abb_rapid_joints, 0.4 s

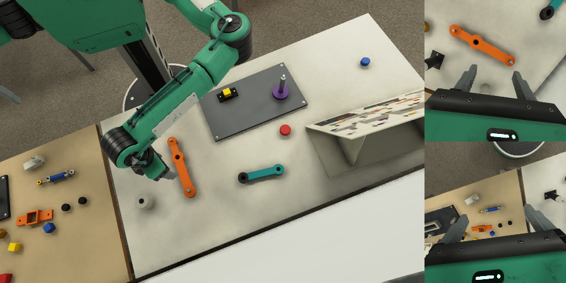R joints 112 65 -77 126 117 -110 67, 400 -294 319, 0 0 -100, 0 100 0, 110. L joints 97 23 -92 82 91 -99 -5, 656 116 170, -1 15 -99, 89 45 6, 70. Torso joints 562. Camera 899 310 891, -36 -5 -93, 23 96 -14
T_ROB_R: MoveAbsJ [111.5,64.6,-77.3,125.7,117.4,-109.7,66.9], vmax, fine, tool0;
T_ROB_R: g_MoveTo 110.0;
T_ROB_L: MoveAbsJ [96.6,23.3,-91.6,81.8,91.5,-99.4,-4.7], vmax, fine, tool0;
T_ROB_L: g_MoveTo 69.5;
Set_torso [562.4];

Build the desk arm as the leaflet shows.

T_ROB_R: MoveAbsJ [111.3,64.7,-77.4,125.9,117.2,-109.5,66.9], vmax, fine, tool0;
T_ROB_L: MoveAbsJ [94.5,12.8,-90.0,67.9,92.0,-95.5,2.1], vmax, fine, tool0;
Set_torso [564.7];
